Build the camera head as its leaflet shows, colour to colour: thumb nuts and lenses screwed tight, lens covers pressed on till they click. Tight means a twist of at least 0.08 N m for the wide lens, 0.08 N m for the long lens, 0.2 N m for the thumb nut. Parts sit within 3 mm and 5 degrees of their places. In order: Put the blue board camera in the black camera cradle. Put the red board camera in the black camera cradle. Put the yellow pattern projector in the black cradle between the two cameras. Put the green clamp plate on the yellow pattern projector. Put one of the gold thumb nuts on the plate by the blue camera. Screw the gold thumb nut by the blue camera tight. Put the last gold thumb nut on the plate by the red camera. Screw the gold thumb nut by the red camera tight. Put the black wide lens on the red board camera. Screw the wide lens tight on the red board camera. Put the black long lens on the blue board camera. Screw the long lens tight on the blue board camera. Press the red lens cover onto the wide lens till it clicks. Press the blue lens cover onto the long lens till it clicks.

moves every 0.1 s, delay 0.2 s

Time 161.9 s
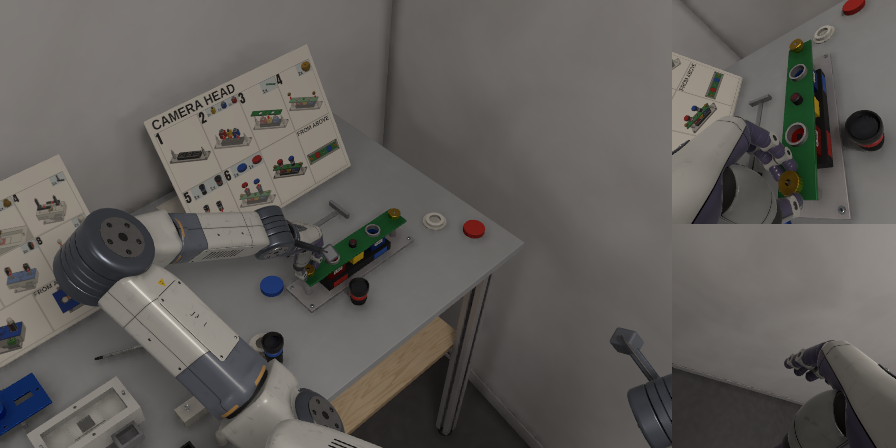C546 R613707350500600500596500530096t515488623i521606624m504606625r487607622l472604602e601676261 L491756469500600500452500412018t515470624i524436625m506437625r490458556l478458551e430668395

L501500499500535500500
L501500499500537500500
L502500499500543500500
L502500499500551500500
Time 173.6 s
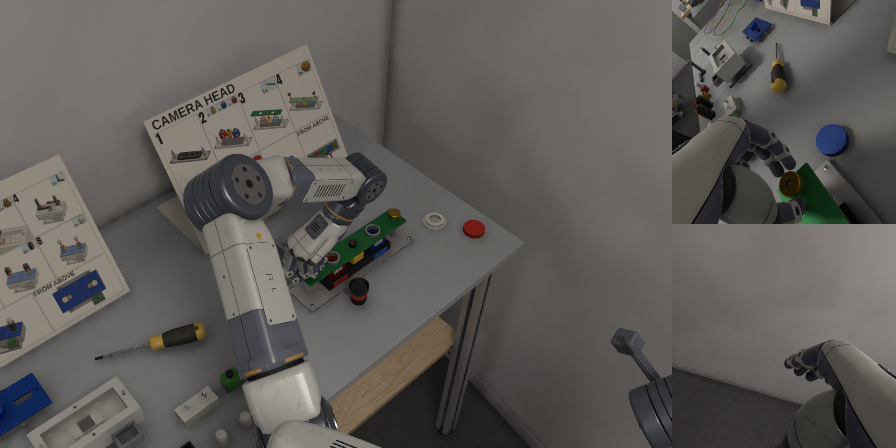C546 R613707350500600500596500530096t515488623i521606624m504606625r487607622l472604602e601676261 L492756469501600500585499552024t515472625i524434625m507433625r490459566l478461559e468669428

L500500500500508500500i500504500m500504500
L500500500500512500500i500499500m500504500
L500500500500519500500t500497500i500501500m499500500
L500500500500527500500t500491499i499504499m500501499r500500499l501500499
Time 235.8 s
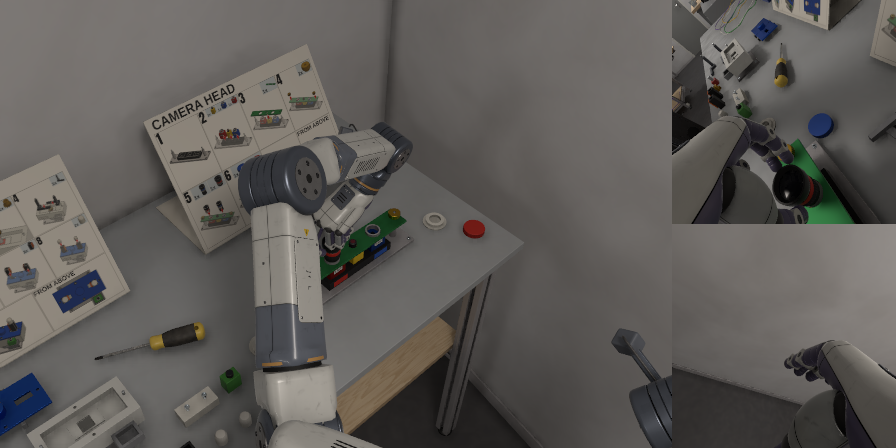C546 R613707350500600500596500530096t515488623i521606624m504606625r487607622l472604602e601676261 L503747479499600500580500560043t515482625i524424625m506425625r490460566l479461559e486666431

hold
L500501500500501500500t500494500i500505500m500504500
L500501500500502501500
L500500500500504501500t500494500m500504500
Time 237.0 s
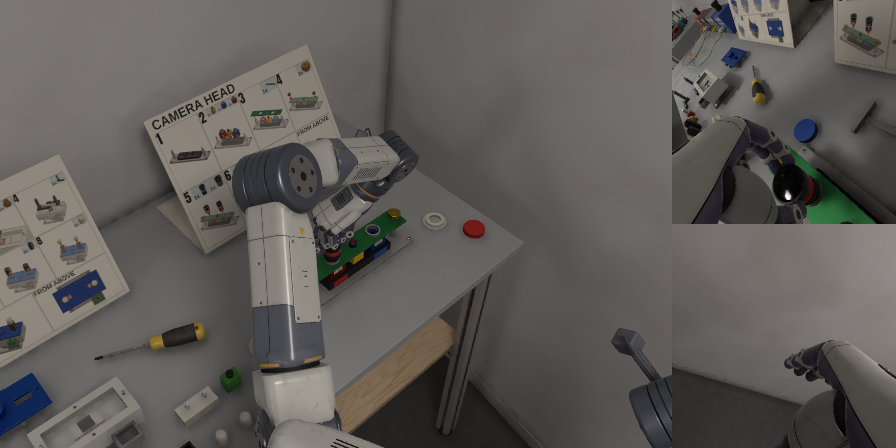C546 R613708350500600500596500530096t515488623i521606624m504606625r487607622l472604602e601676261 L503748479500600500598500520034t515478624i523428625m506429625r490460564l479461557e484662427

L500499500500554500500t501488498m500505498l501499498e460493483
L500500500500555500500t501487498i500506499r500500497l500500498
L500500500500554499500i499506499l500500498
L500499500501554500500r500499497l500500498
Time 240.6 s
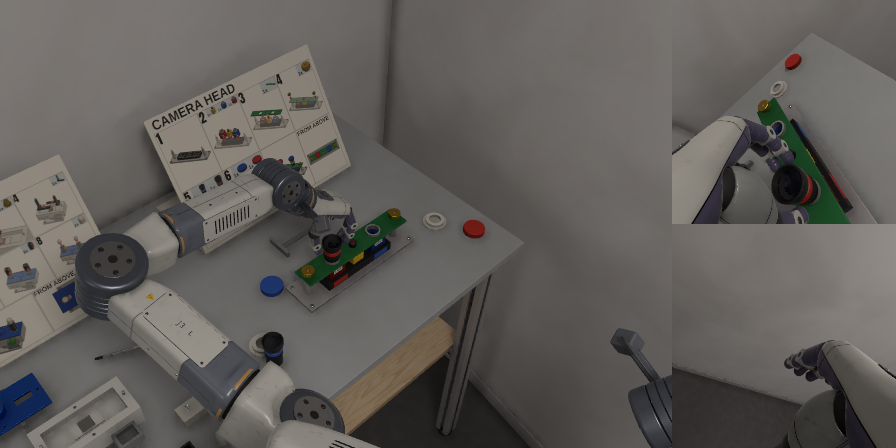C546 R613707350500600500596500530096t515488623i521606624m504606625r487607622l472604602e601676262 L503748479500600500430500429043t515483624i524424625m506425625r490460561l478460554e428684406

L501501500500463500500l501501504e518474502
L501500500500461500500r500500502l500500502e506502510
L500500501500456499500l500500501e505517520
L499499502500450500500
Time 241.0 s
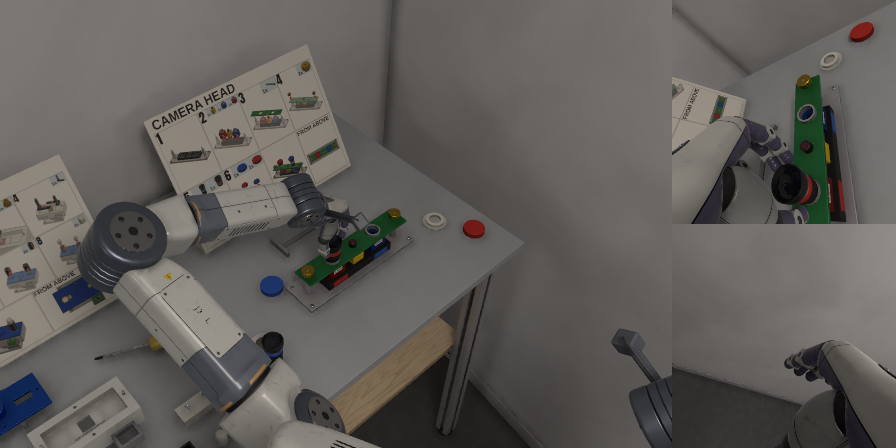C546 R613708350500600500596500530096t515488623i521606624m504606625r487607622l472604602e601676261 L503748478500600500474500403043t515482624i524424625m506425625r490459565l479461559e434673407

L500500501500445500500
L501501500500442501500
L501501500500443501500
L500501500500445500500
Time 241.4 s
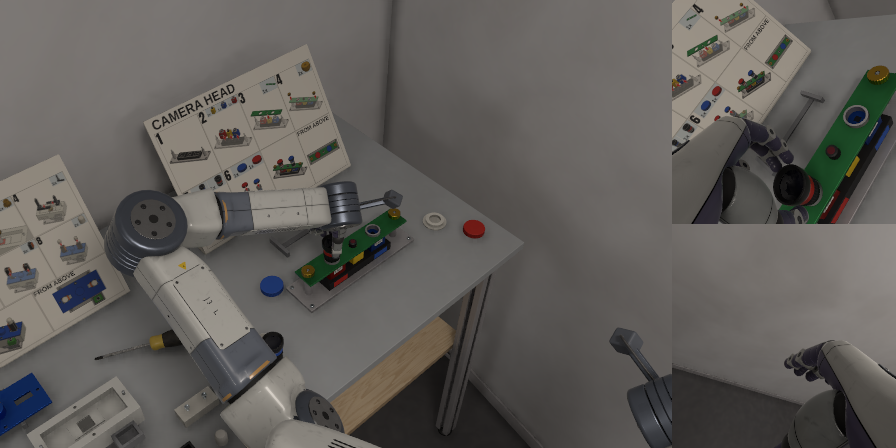C546 R613707350500600500596500530096t515488623i521606624m504606625r487607622l472604602e601676262 L503747479501600500545500411043t515482624i524424625m506425625r490460566l479461559e444675418

L499501500499445500500e535514530
L499501499499444500500e541501523
L500501499498443501500e548485515
L500500498499443500500e552476508
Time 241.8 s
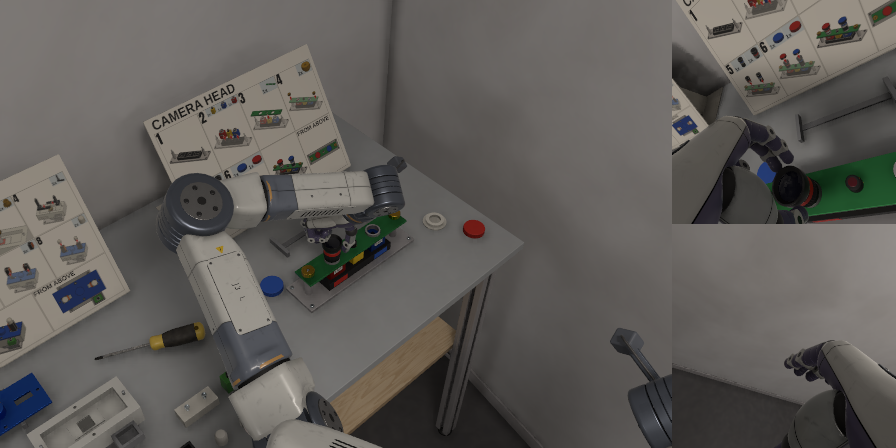C546 R613707350500600500596500530096t515488623i521606624m504606625r487607622l472604602e601676262 L503748479500600501594500467043t515482624i524424625m506425625r490460566l479461559e458678429

L500500499499443500500e554474503
L500500500500444500500e554478500
L501499501500457500500e541487500
L501499501500478500500
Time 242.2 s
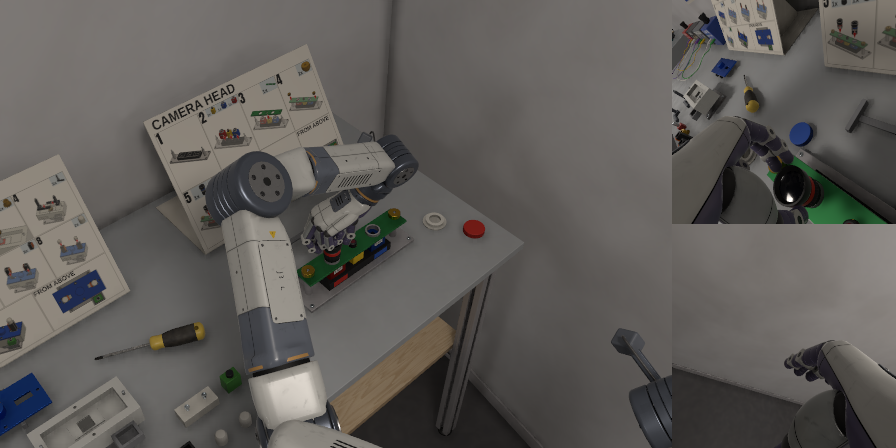C546 R613707350500600500596500530096t515488623i521606624m504606625r487607622l472604602e601676261 L503748479499600500590501543043t515482624i524424625m506425625r490460566l479461559e479669431

hold
hold
hold
Lt500499500i500501500
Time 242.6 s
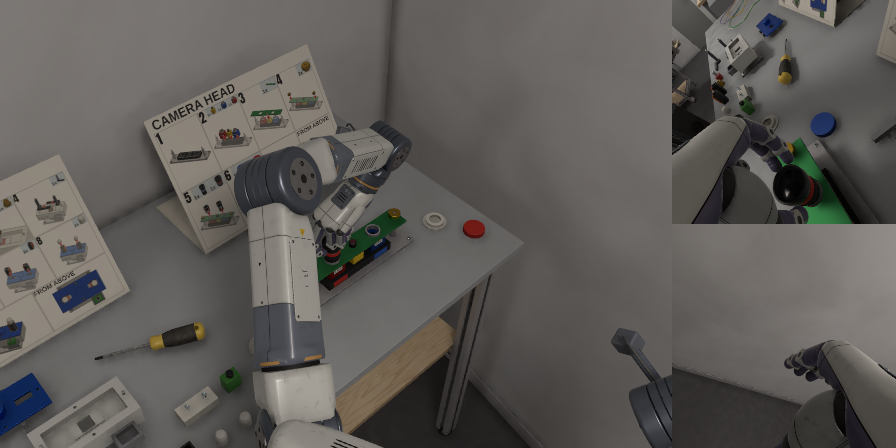C546 R613707350500600500596500530096t515488623i521606624m504606625r487607622l472604602e601676261 L503748479499600500580501560043t515482624i524424625m506425625r490460566l479461559e484668431

L500501500500501499500t500495500i500505500m500504500e503497498
L500501500500502499500e506494496
L500500500500503499500t500496500i500504500m500504500e507493496
L500499500500505500500t500501500i500504500m500504500e506493496
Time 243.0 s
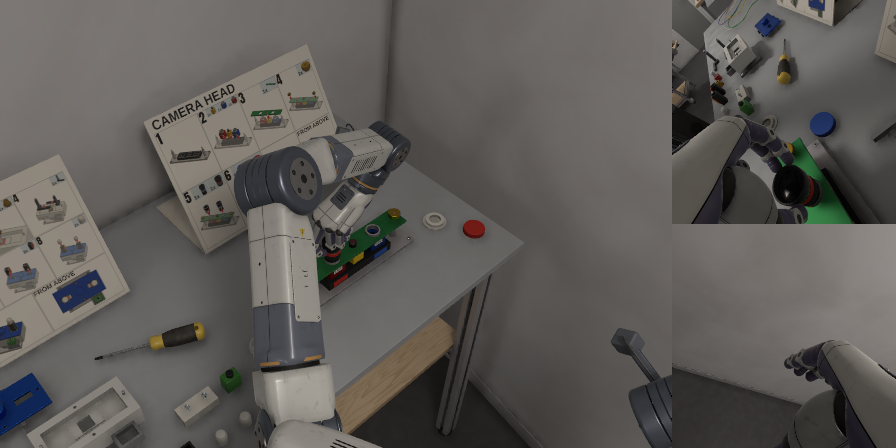C546 R613707350500600500596500530096t515488623i521606624m504606625r487607622l472604602e601676261 L503748479500600500581500559037t515480624i524428625m506428625r490460566l479461559e485667431

L500500500500508500500i500499500m500504500e503494496
L500500500500512500500t500499500i500501500m500499500
L500500500500519500500t500493499i500502499m500501499
L500500500500527500500t501490498i499505499m500502499r500500497l501500497
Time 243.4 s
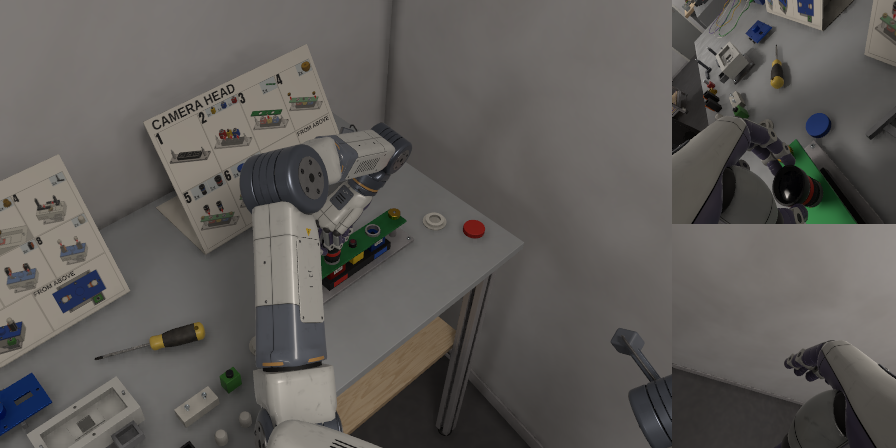C546 R613707350500600500596500530096t515488623i521606624m504606625r487607622l472604602e601676261 L503748479501600500587500550037t515481624i524428625m506430625r490460566l479461559e487664429

L500500500500539500500t500493499i499504499e484489489
L500499500500548500500t500493499m500504499r500500497
L500499500500553500500t500492499i500505499r500500497l501500498
L500499500500554500500t500491498l500500498e466488481
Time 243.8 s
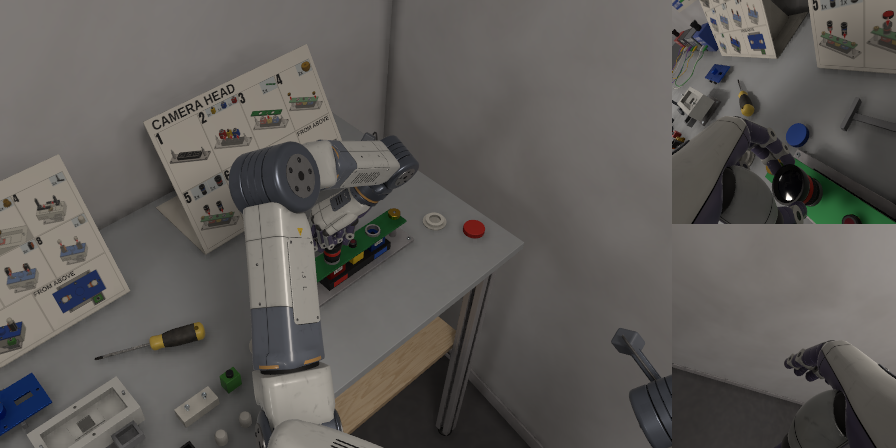C546 R613708350500600500596500530096t515488623i521606624m504606625r487607622l472604602e601676261 L503748479500600499600500502034t515478624i523429625m506429625r490460563l479461557e481660425

L500500500500554500500t500489498i500506499m500505499r500500497l500500498e452499483
L500500500501554500500r500500497l500500498
L500499500501554499500t500489498m500506499l500499498
L500499499500554500500t501489498i499506499r500499497l500499498
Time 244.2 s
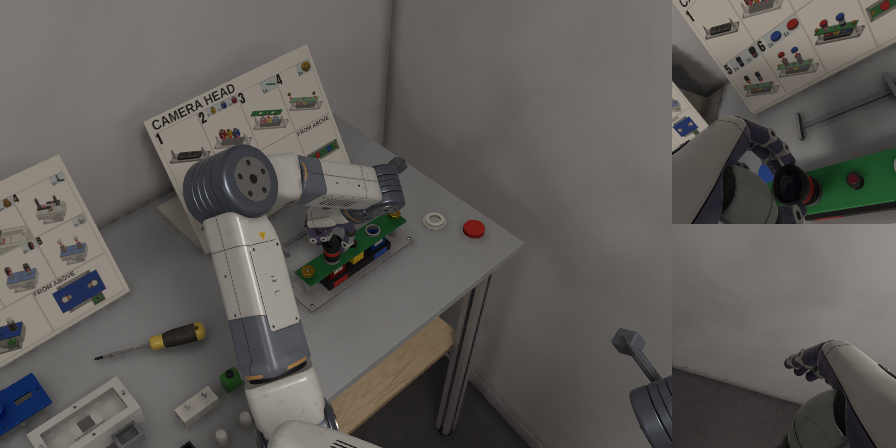C546 R613707350500600500596500530096t515488623i521606624m504606625r487607622l472604602e601676261 L503748479500600499574499433033t515478624i524429625m506430625r490460560l479461554e465658418

L501500500500554500500
L501500500500553500500
L500500499500548499500r500499499l500499499
L500500499500543500500
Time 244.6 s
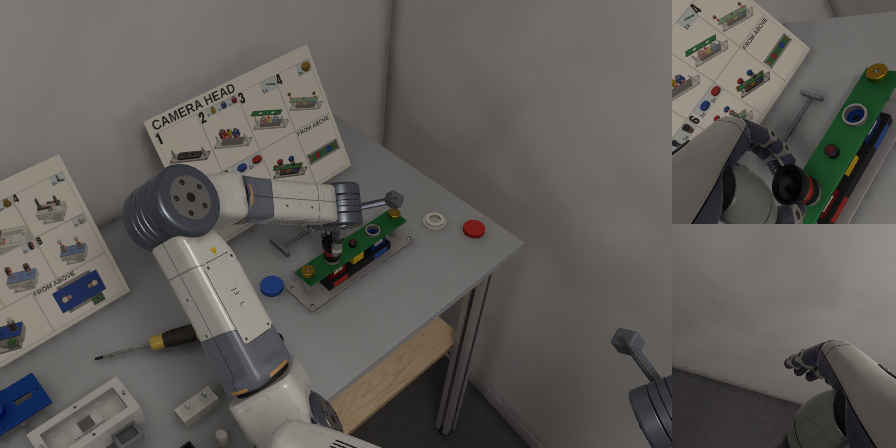C546 R613707350500600500596500530096t515488623i521606624m504606625r487607622l472604602e601676261 L503748479499600499500499400033t515477624i524429625m506430625r490459557l478460552e448660408

L500499500500539500500e466529493
L500499500500537500500i499507499r499499499e458551499
L500500500500538499500e460563504
L500500499500539500500
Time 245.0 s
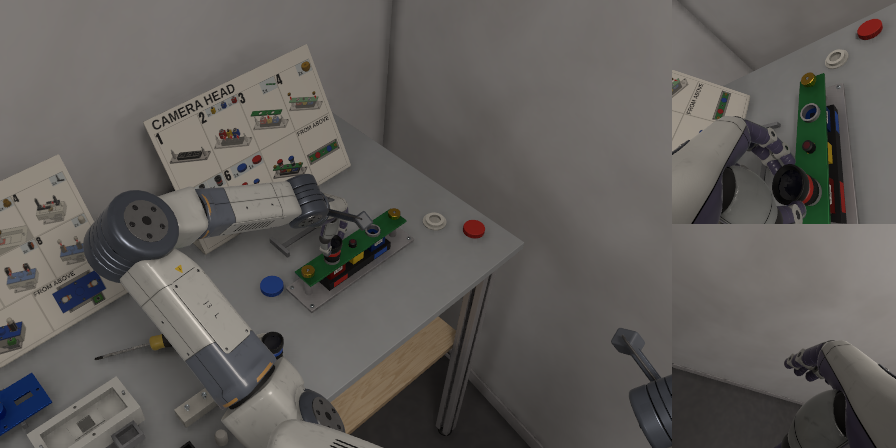C546 R614707350500600500596500530096t515488623i521606624m504606625r487607622l472604602e601676261 L503748479499600500454499411033t515477624i524429625m506429625r490458556l478459551e434672405

L501500499500541500500
L501500499500543501500
L500500499500548500500
L500500500500552501500
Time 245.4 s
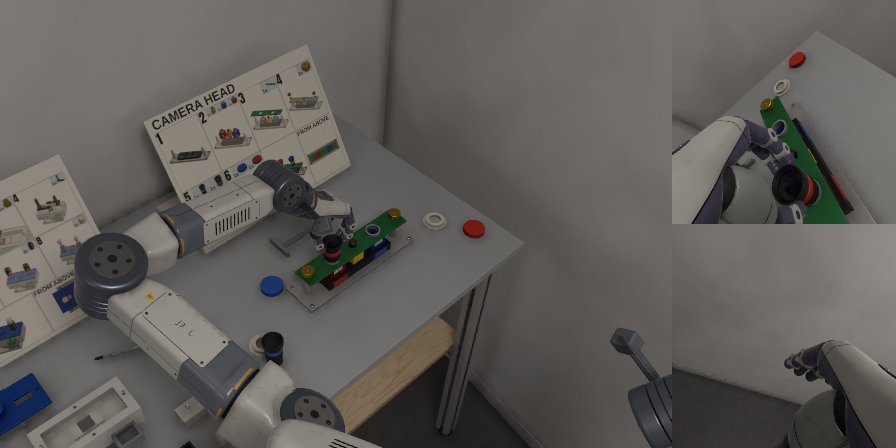C546 R613707350500600500596500530096t515488623i521606624m504606625r487607622l472604602e601676261 L503748479500600500414500449033t514478624i524430625m506430625r490458556l478459551e426694409

L500500500500555501500
L500500499500554501500
L500500499500538500500
L500500499500518500500
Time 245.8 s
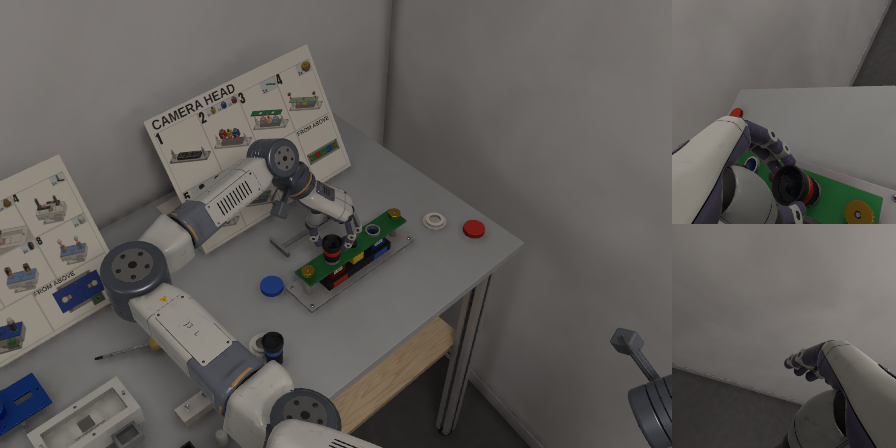C546 R613707350500600500596500530096t515488623i521606624m504606625r487607622l472604602e601676261 L503748479500600501402500520033t515478624i524430625m506430625r490458556l478459551e434706422

hold
hold
L500500500
L500500500500498501500t501493499i499503499m500503499
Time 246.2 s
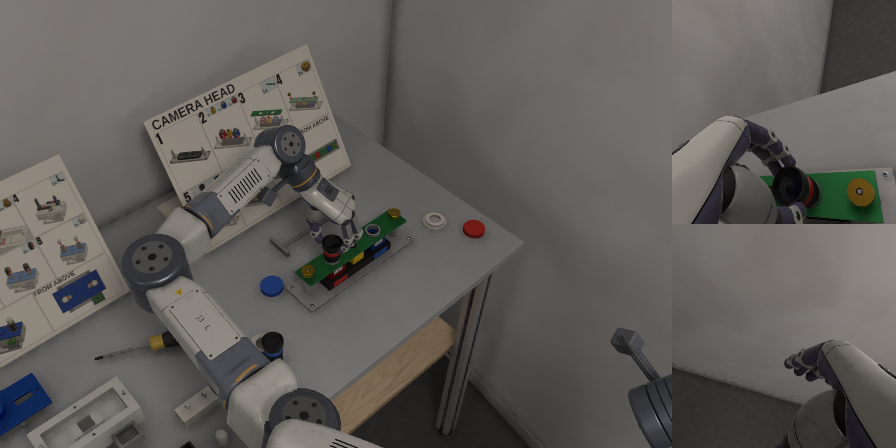C546 R613707350500600500596500530096t515488623i521606624m504606625r487607622l472604602e601676261 L503748479501600501406500535033t514479624i524430625m506430625r490458556l478459551e437707424

L500500500500497501500t500499500i500501500m500501500
L499500500500493500500t500502500i500498500m500498500
L499500500500485500500t500503500i500496500m500496500
L499500500500473500500t500503500i500496500m500496500
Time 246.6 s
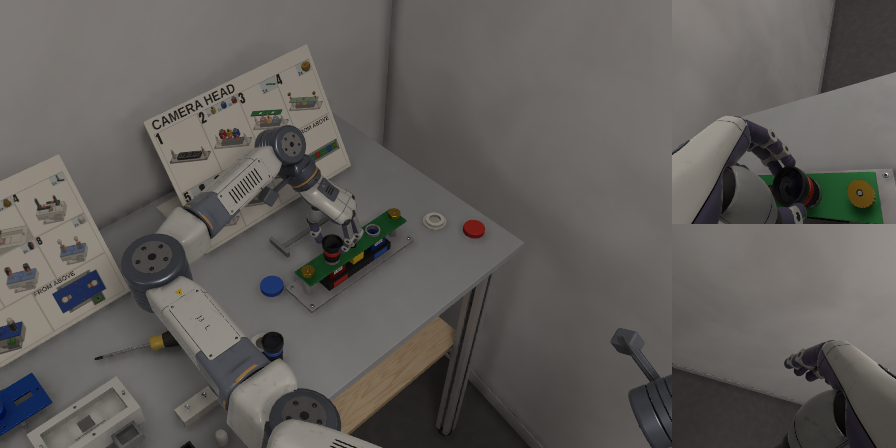C546 R613707350500600500596500530096t515488623i521606624m504606625r487607622l472604602e601676261 L503748479500600500405500531036t514480624i524430625m506430625r490458556l478459551e436707424

L500500500500459500500i500497500m500497500
L500500499500450500500t501501500i500497500m500498500r500500503l500501502
L500499499500448500500t501500500i500498500r500501504l501502505
L500499499501450500500m501499500r500502507l500501504
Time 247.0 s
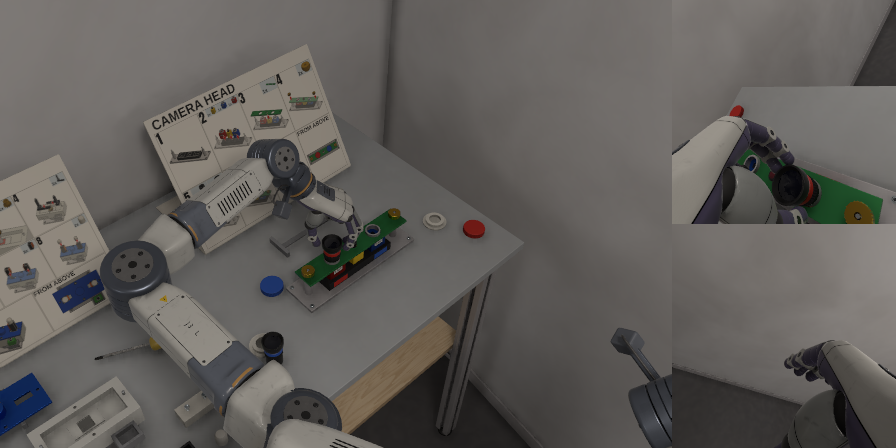C546 R613707350500600500596500530096t515488623i521606624m504606625r487607622l472604602e601676261 L503748479499600500402499481043t514483624i524425625m506425625r490458556l478459552e428702415

L500500500501455499500r500500504
L501500500501459499500r500500503l500500502
L501500500500462499500r500500502
L501500500500463500500r500500502l501500502e521462498
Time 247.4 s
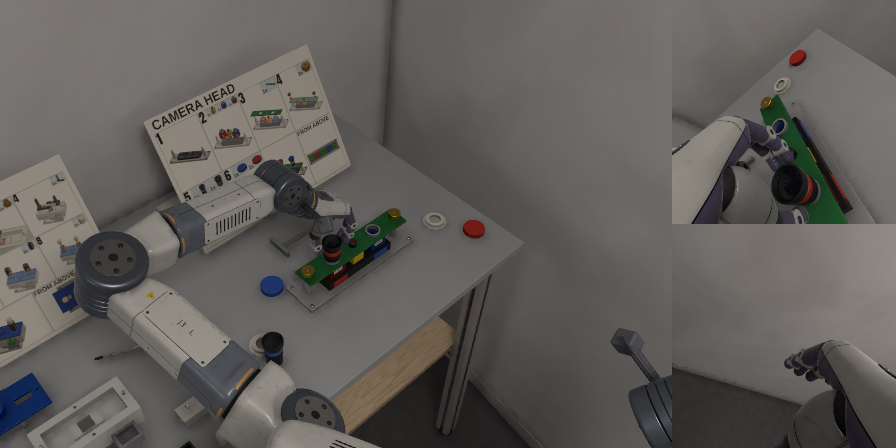C546 R613707350500600500596500530096t515488623i521606624m504606625r487607622l472604602e601676261 L503748479499600500433499426044t515483624i524424625m506424625r490459563l478460556e428683406

L501500500500462500500r500500502l501500502e513485505
L500500501500460500500e511496511
L500500501500455500500r500501501
L500500501500448500500r500501501l500501501
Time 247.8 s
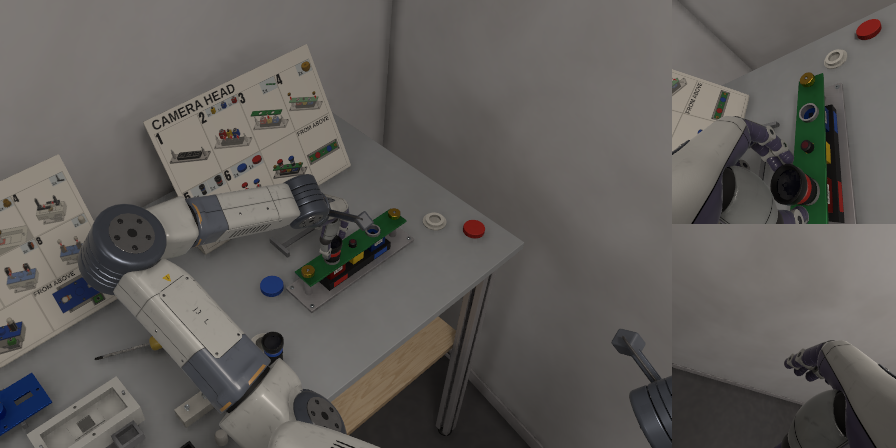C546 R613707350500600500596500530096t515488623i521606624m504606625r487607622l472604602e601676261 L503748479500600499479499402044t515483624i524424625m507424625r490459565l479460558e434674408

L501500500501443500500
L501500500500443500500
L500501500500443500500
L499501500499443500500
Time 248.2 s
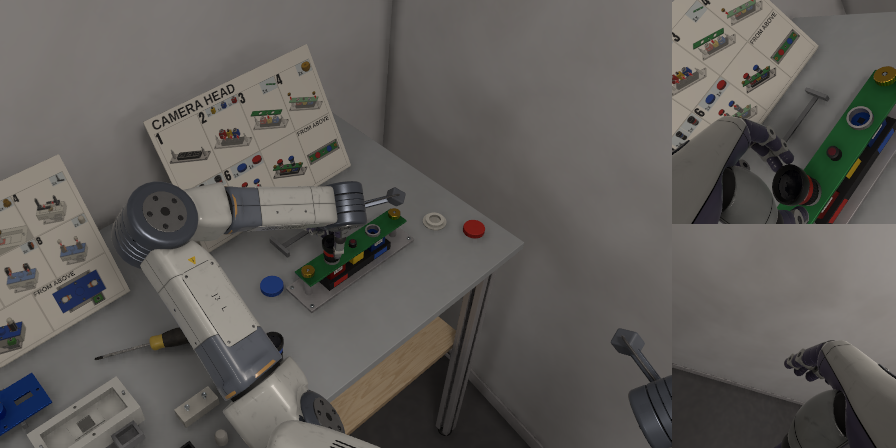C546 R613707350500600500596500529096t515488623i521606624m504606625r487607622l472604602e601676262 L503748479500600500550500413044t515483624i524424625m507424625r490460566l478461559e447671418

L499501500499443500500
L500501500499442500500e537509524
L500502499498442500500e546490515
L500501499498443500500e553477506
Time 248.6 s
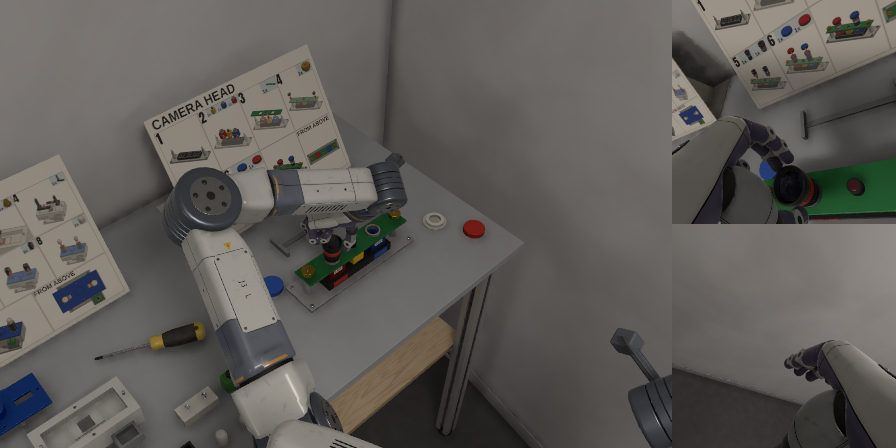C546 R613707350500600500596500530096t515488623i521606624m504606625r487607622l472604602e601676262 L503748479501600501597499474044t515483624i524424625m507424625r490460566l478461559e461676430

L500499499499444500500e555476501
L501499500500447500500e551482500
L501499501500466500500e533491500
L501500501500486500500
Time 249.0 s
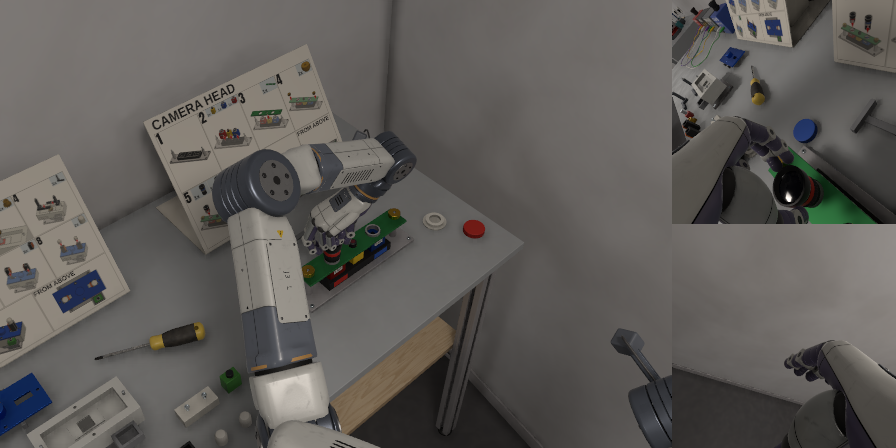C546 R613707350500600500596500530096t515488623i521606624m504606625r487607622l472604602e601676262 L503748479500600500587500550044t515483624i524424625m507424625r490460566l478461559e482668431

hold
hold
hold
hold
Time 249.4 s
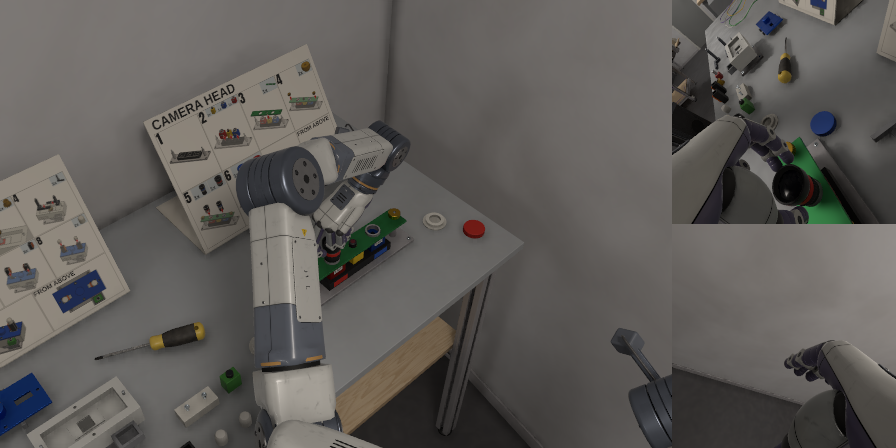C546 R613707350500600500596500530096t515488623i521606624m504606625r487607622l472604602e601676262 L503748479500600500580500560044t515483624i524424625m507424625r490460566l478461559e485667431

L500500500500501500500t500495500i500505500m500505500
L499499500500502500500
L499499500500504500500t500495500i500505500m500505500
L500500500500505500500t500501500i500505500m500505500
L500500500500508500500i500505500m500501500
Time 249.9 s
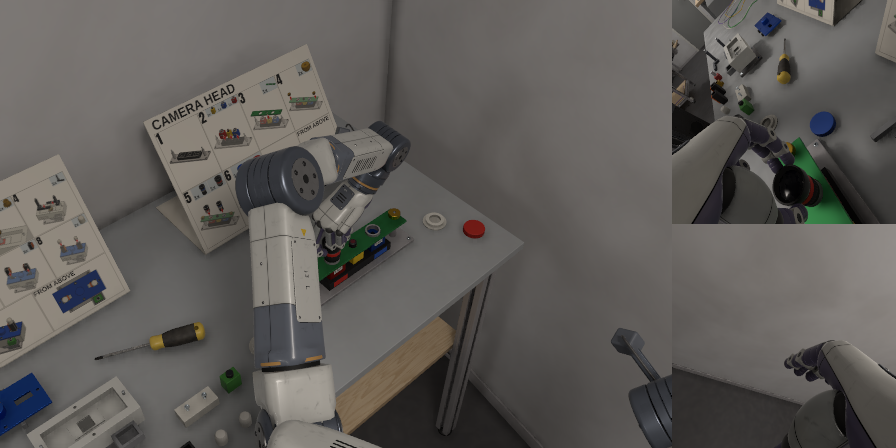C546 R613707350500600500596500530096t515488623i521606624m504606625r487607622l472604602e601676262 L503748479500600500581500559036t515480625i524428625m507428626r490460566l478461559e485667431

L500500500500512499500t500495499i500502499m500502499
L500500500500519499500t501487498i499504499m500505498r500500498l501499498
L501500501500527500500t501482496i499506498m500507497r500500497
L500500500500538501500i499507499l501499497
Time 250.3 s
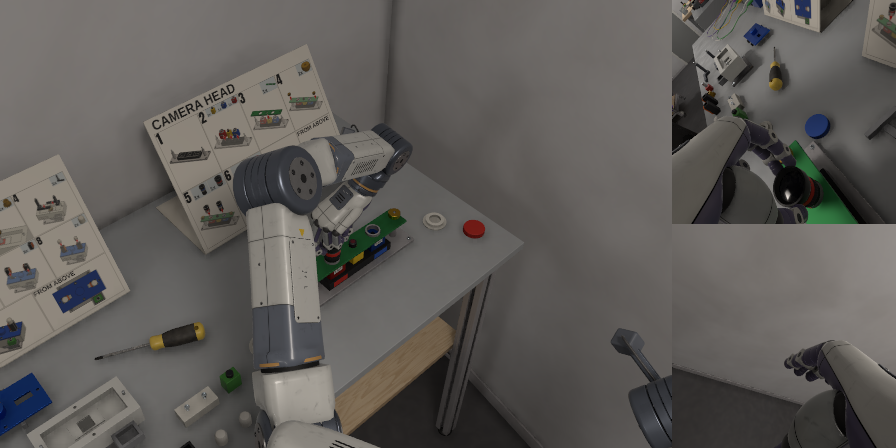C546 R613707350500600500596500530096t515488623i521606624m504606625r487607622l472604602e601676262 L503748479501600500588499547035t515480624i524430625m506430625r490460566l478461559e484665429

L500500500500548500500i499509498m499508497r500500497e485482483
L500500500500553500500t501484496m499509497r500500497l501500498
L500499500500554500500t501483496i499510497m500510497l500500498e466489481
L500499500500555500500i499510498r500500497l500500498e455496482
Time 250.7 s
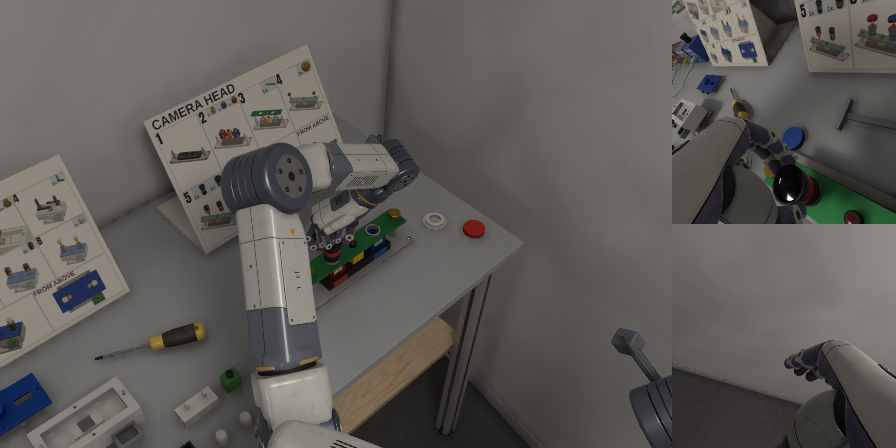C546 R613707350500600500596500530096t515488623i521606624m504606625r487607622l472604602e601676262 L503748479500600499600500493033t515478624i524430625m506430625r490460562l479460556e478659424

L500500500500554499500l500500498
L500499500501554499500
L501499499501554500500t501482496r500499497l500499498
L501500499500554500500
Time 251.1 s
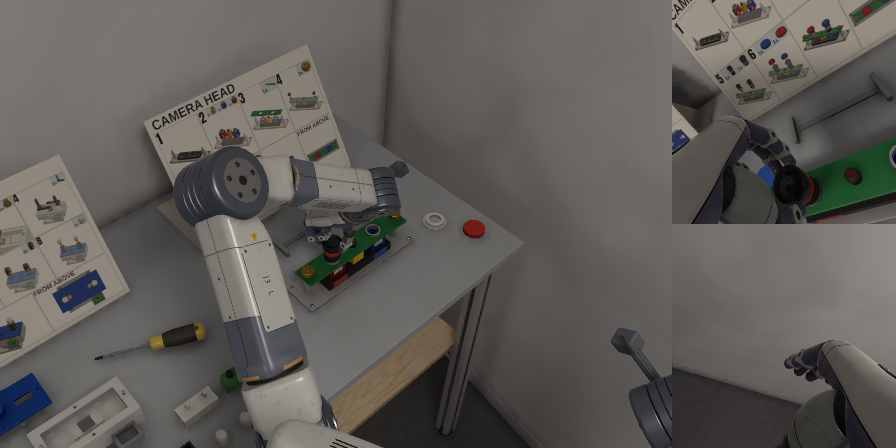C546 R613707350500600500596500530096t515488623i521606624m504606625r487607622l472604602e601676261 L503748479500600499567499426032t515478624i524430625m507430625r490460559l479460554e460658416

L501500499500554500500
L500500499500548500500r500499499l500499499
L500500499500541500500
L500500500500537500500e469526492
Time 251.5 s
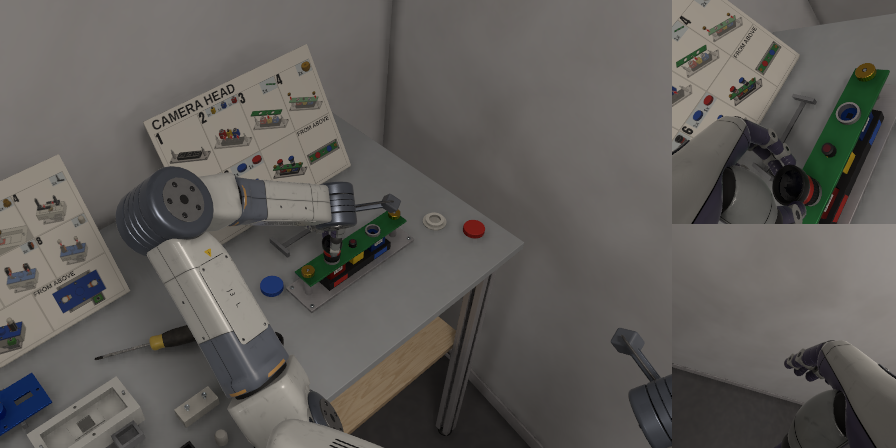C546 R613707350500600500596500530096t515488623i521606624m504606625r487607622l472604602e601676261 L503748479499600500499500400032t514477624i524430626m507430625r490459557l478459552e445661407

L500500500500536499500t502483496r500498499e459549498
L500500499499537499500e459561503
L500500500499538500500
L500500499500541501500
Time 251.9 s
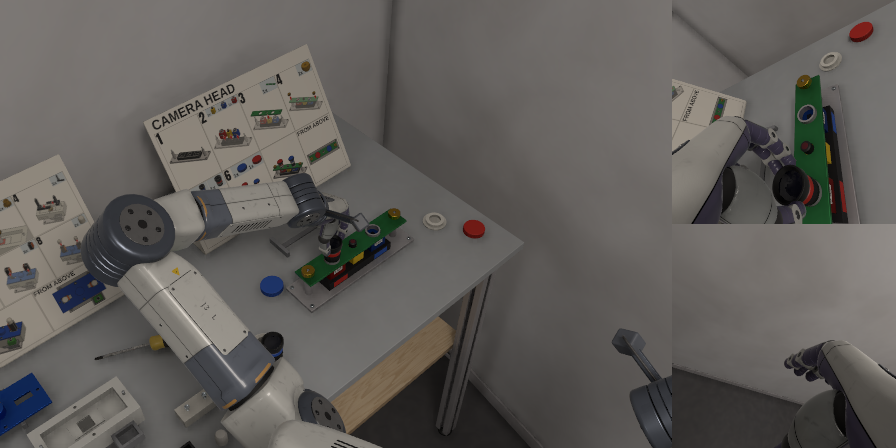C546 R613708350500600500596500530096t515488623i521606624m504606625r487607622l472604602e601676261 L503748479500600500449500414032t515477624i524430626m507430625r490457556l478458551e430678405

L501500499500543501500
L500500499500547500500
L500500499499552500500
L500500499500555500500t497482496m500508498
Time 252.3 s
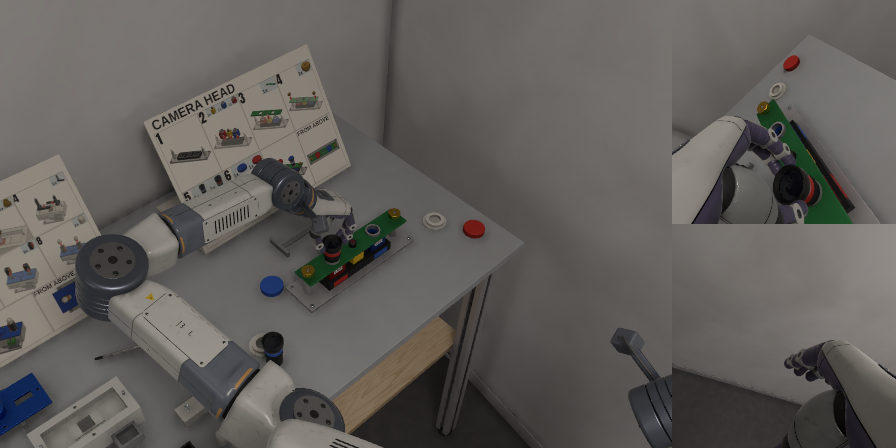C546 R613707350500600500596500530096t515488623i521606624m504606625r487607622l472604602e601676261 L503748479499600500411499454032t517478624i524430626m506431625r490457556l478458551e426698411

L500500500500555501500t493483496
L499500501500541500500
L499500503500520500500t489485495i499505498m500510496
Lt487485496
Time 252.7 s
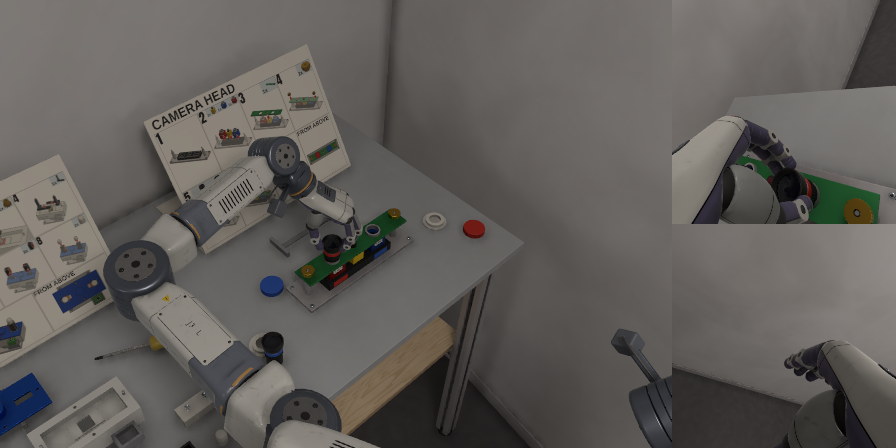C546 R613707350500600500596500530096t515488623i521606624m504606625r487607622l472604602e601676261 L503748478500600500403500526028t523475624i524434625m506430626r490457556l478458551e435707423

hold
Lt485486496
Lt494492498i500503500m500507498
Lt498498500i500501500m500502500
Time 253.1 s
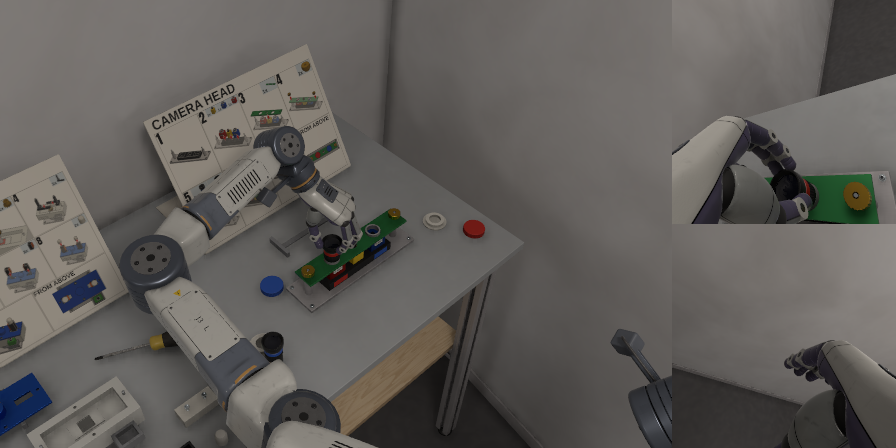C546 R613707350500600500596500530096t515488623i521606624m504606625r487607622l472604602e601676261 L503748478500600500406500535027t523475624i523434624m506430625r490457556l478458551e436707424

Lt500501500i500498500m500499500
Lt499503500i500496500m500496500
Lt498506500i500493500m500493500r500501501l500500501
Lt494514500i500484500m500487500r500502504l501502503
Lt492514500i500487501m500490500l501503504
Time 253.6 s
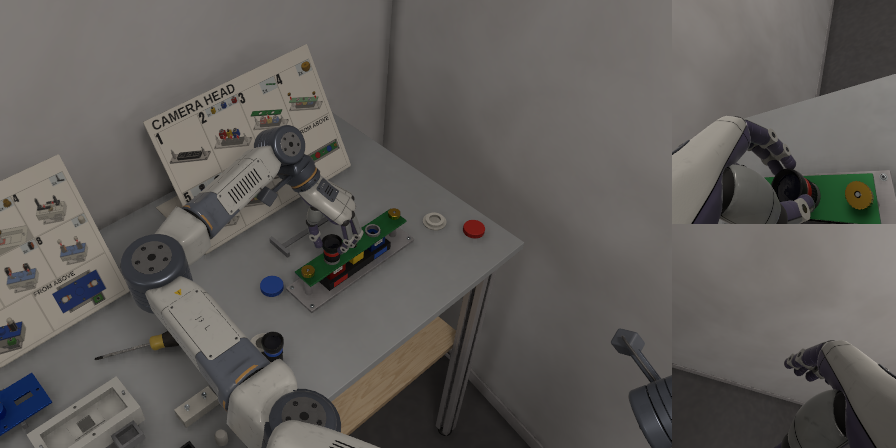C546 R613707350500600500596500530096t515488623i521606624m504606625r487607622l472604602e601676261 L503748479500600500406500535034t524478624i524430625m506427626r490457556l478458551e437707424

Lt494508500r500501506l500501504
Lt496502500m500499500l500500502
Lt498499500r500500504l500500502
Lt499499500
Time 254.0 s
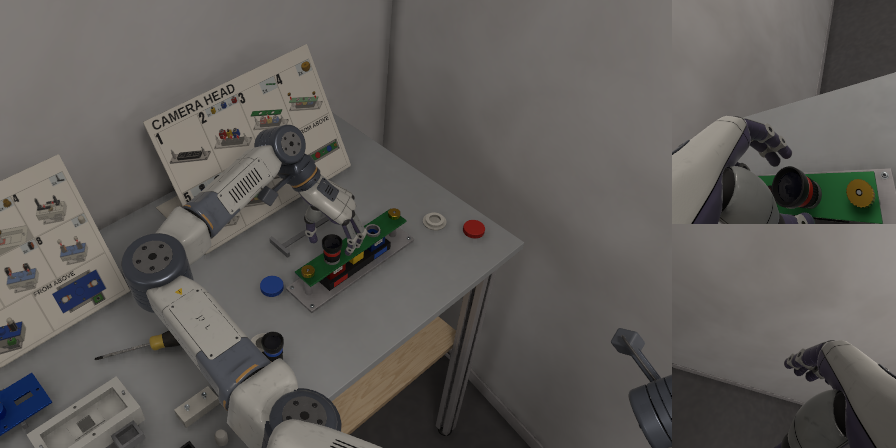C546 R613707350500600500596500530096t515488623i521606624m504606625r487607622l472604602e601676261 L503748479500600500406500535060t516491624i524416626m506416626r490459562l478461556e437707424

Lr500500502l500500502
L500497500500498500500
L500491500500494500500r500501501l501500502
L499486499500489500500r500501501
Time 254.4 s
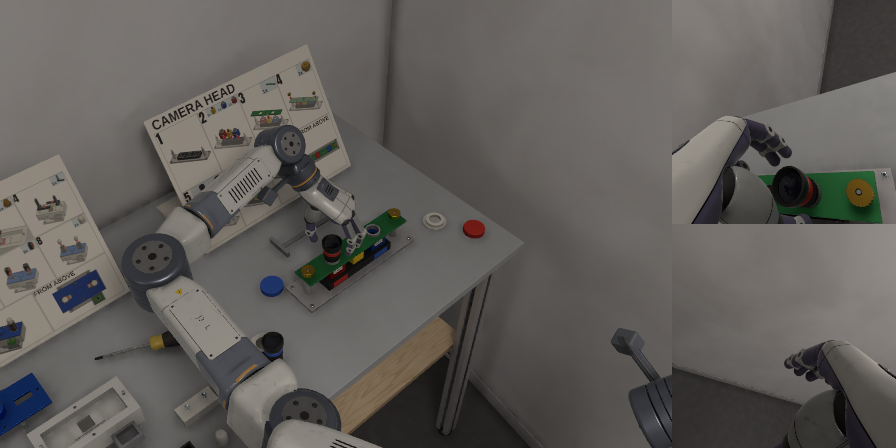C546 R613707350500600500596500530096t515488623i521606624m504606625r487607622l472604602e601676261 L503748479500600500406500534059t515490624i524416626m506416626r490459565l478461558e436707424

L498487496500484500500
L497491493500481500500
L495495490500480500500
L494496490500480500500
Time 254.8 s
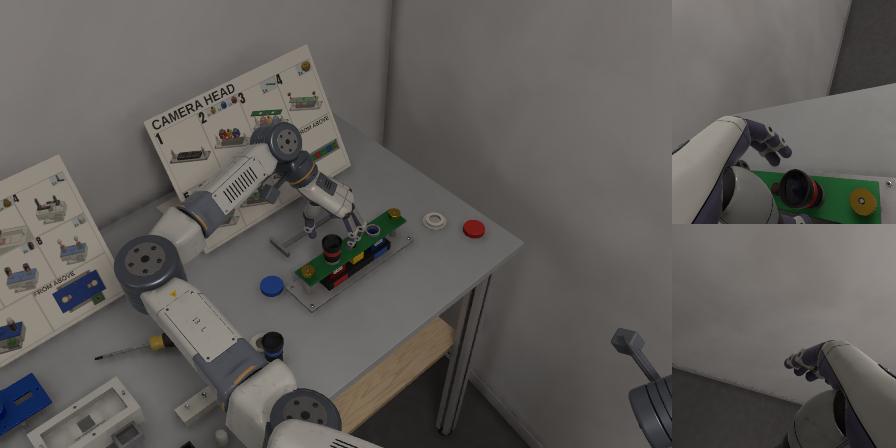C546 R613707350500600500596500530096t515488623i521606624m504606625r487607622l472604602e601676261 L503743478500600500402500518059t515490624i524416626m506416626r490460566l479461559e432705420

L494498490500480500500
L495498490500480500500
L495499489500480500500
L495499489501479499500
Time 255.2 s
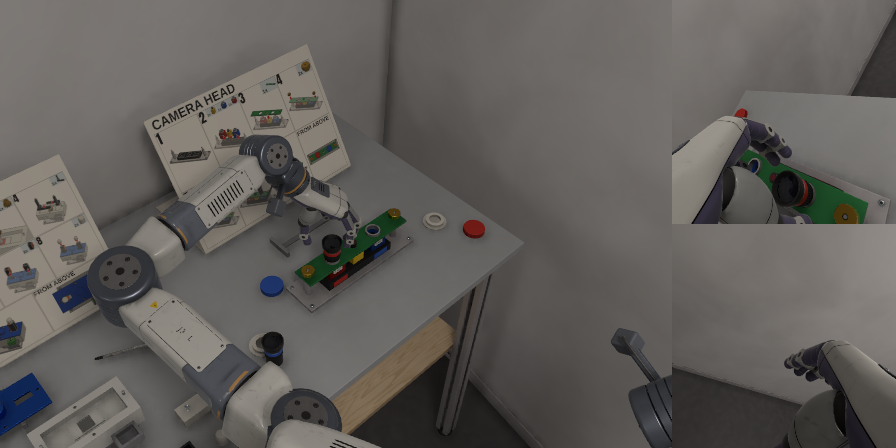C546 R613707350500600500596500530096t515488623i521606624m504606625r487607622l472604602e601676261 L500742474499600500401499490059t515490624i524416626m506416626r490460566l479461559e425701411

L495499489500479500500
L494499489500480500500
L495500490500480500500
L495500490500480500500
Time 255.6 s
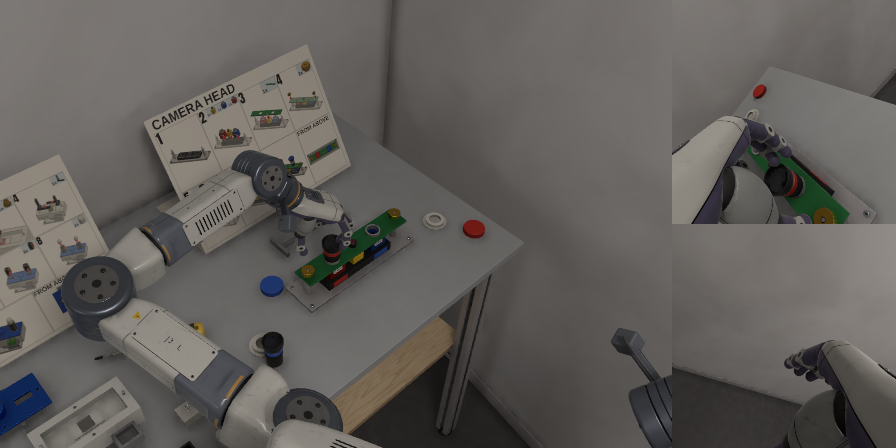C546 R613707350500600500596500530096t515488623i521606624m504606625r487607622l472604602e601676261 L498741470499600500408499461059t515490624i524416626m506416626r490460566l479461559e420695402

L495500489500480500500e496481479
L494500489500480500500e494493482
L494501489500480500500e492504485
L494501490500480500500e493507488
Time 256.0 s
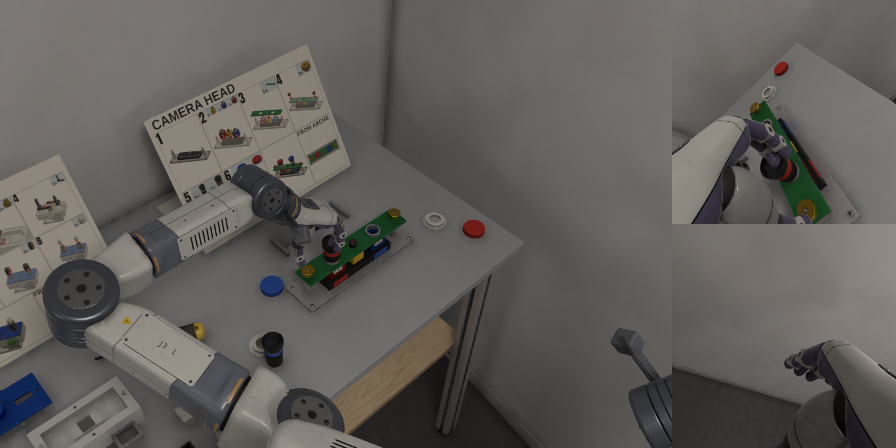C546 R613707350500600500596500530096t515488623i521606624m504606625r487607622l472604602e601676261 L496741466499600500422499438059t515490624i524416626m506416626r490460566l479461559e418689393

L495501490500480500500e492514491
L495500490500479500500e492521495
L495500490500479500500e493523498
L494501490500479500500e495520499
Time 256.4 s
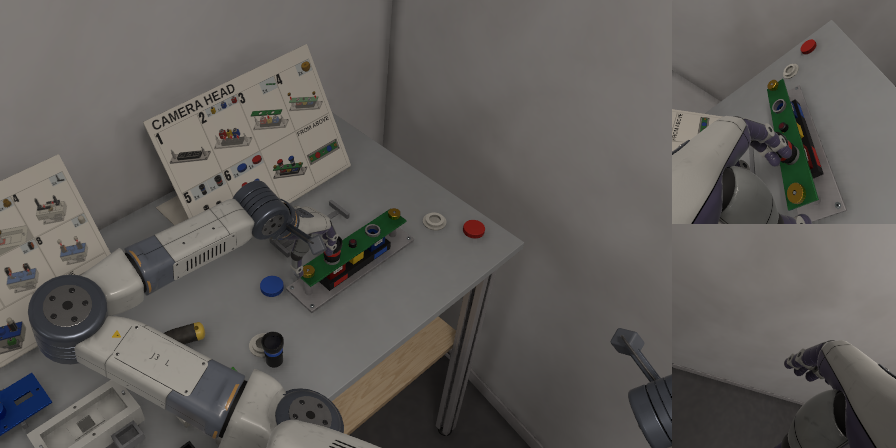C546 R613707350500600500596500530096t515488623i521606624m504606625r487607622l472604602e601676262 L494742461499600500442500418059t515490624i524416626m506416626r490460566l479461559e415694390

L495501489500480500500e497513499
L495501489500480500500e499510501
L495501489500480500500e500515505
L495501490500480500500e501522510
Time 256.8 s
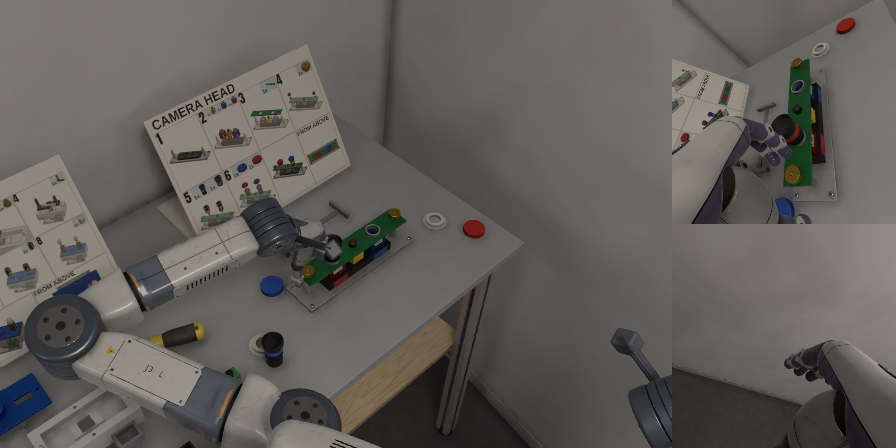C546 R613707350500600500596500530096t515488623i521606624m504606625r487607622l472604602e601676261 L492742457500600500468500405059t515490624i524416626m506416626r490460566l479461559e413701389

L495502490499479500500e502523513
L495501490499479500500e504521515
L495501489500480501500e504509512
L495501489500480501500
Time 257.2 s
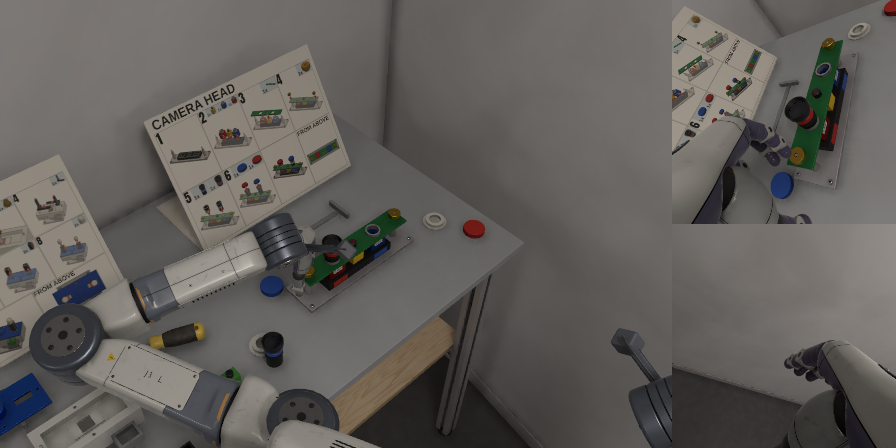C546 R613707350500600500596500530096t515488623i521606624m504606625r487607622l472604602e601676261 L489743453500600500496500400059t515490624i524416626m506416626r490460566l479461559e414709393

L495502489499480501500
L495501490499480500500
L495501490500480500500e504484507
L495502490500480500500
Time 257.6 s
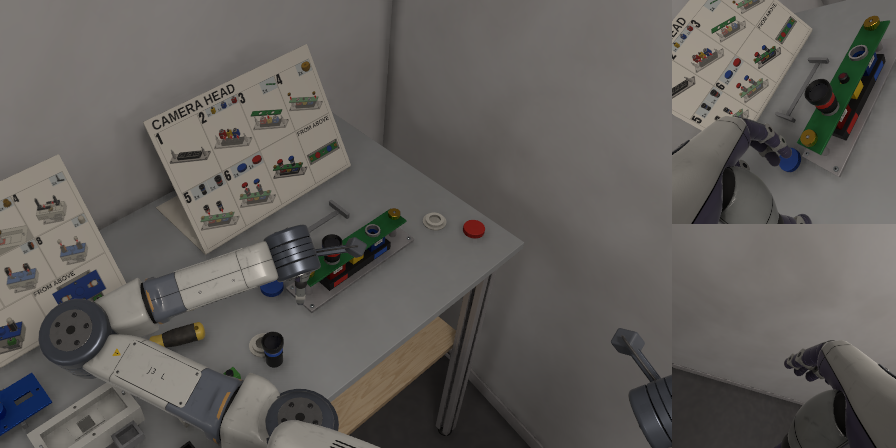C546 R613707350500600500596500530096t515488623i521606624m504606625r487607622l472604602e601676261 L487743449500600500524500403059t515490624i524416626m506416626r490460566l479461559e416707397

L495502489499480500500
L495502489499480500500e509482509
L495501490500480501500e507474506
L495502490500480501500e510469505
